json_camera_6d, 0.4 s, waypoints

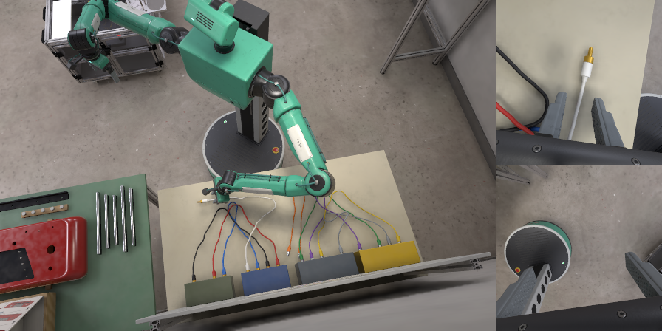R -611 -394 1412, 3 34 94, -85 -49 21, 110. L -156 148 1529, -39 40 83, -20 -92 34, 32. Base. Camera 1546, -3 -35 -94
{"right": {"position": [-0.611, -0.394, 1.412], "rotation": [-0.533, 0.799, -0.277, -0.845, -0.492, 0.207], "gripper": 0.110}, "left": {"position": [-0.156, 0.148, 1.529], "rotation": [-0.902, 0.030, -0.431, -0.196, -0.918, 0.345], "gripper": 0.032}, "base": [0.000, 0.000, 0.000]}

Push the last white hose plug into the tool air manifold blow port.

{"right": {"position": [-0.610, -0.395, 1.411], "rotation": [-0.533, 0.800, -0.276, -0.845, -0.492, 0.207], "gripper": 0.110}, "left": {"position": [-0.167, 0.150, 1.528], "rotation": [-0.902, 0.023, -0.431, -0.190, -0.918, 0.349], "gripper": 0.032}, "base": [0.000, 0.000, 0.000]}
